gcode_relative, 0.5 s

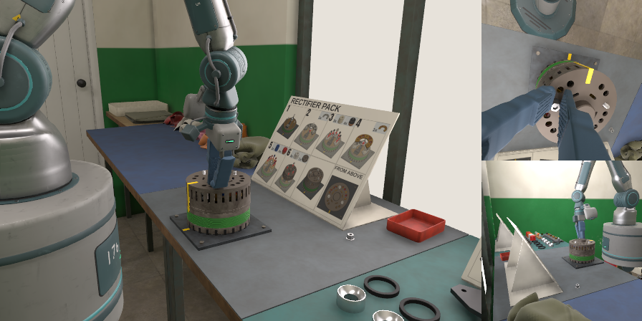R 359 162 131, -7 24 -97, -28 93 25, 12. Camera 328 -632 399, 10 96 -27, 99 -11 0

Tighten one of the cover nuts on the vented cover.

G91 G1 X0.3 Y0.8 Z0.0 A0.1 B0.4 C0.1 S26.7
